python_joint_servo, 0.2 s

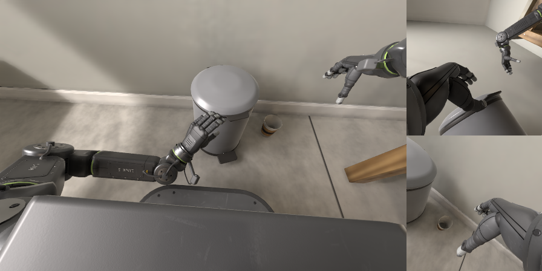R joints 49 76 -32 121 68 -81 38, 478 -339 448, 0 0 -100, 100 0 0, 81, tips 13 -10 103, 18 89 104, 3 89 105, -11 90 102, -24 88 86. L joints 41 45 -97 126 -94 -54 126, 374 -24 367, 68 -71 -21, -15 15 -98, 48, tips 13 -9 104, 18 -70 106, 3 -70 105, -10 -71 102, -23 -72 92. Torso joints 105. Camera 118 4 759, 50 4 -87, 7 -100 0
right.servo_j([0.854, 1.334, -0.559, 2.108, 1.191, -1.405, 0.661])
right.gripper.move(0.081)
right.move_thumb(0.013, -0.010, 0.103)
right.move_index(0.018, 0.089, 0.104)
right.move_middle(0.003, 0.089, 0.105)
right.move_ring(-0.011, 0.090, 0.102)
right.move_little(-0.024, 0.088, 0.086)
left.servo_j([0.717, 0.778, -1.687, 2.194, -1.649, -0.946, 2.190])
left.gripper.move(0.048)
left.move_thumb(0.013, -0.009, 0.104)
left.move_index(0.018, -0.070, 0.106)
left.move_middle(0.003, -0.070, 0.105)
left.move_ring(-0.010, -0.071, 0.102)
left.move_little(-0.023, -0.072, 0.092)
torso.move(0.105)

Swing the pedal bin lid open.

left.servo_j([0.725, 0.758, -1.678, 2.173, -1.635, -0.939, 2.194])
left.move_middle(0.003, -0.071, 0.105)
left.move_ring(-0.010, -0.070, 0.102)
left.move_little(-0.023, -0.073, 0.092)
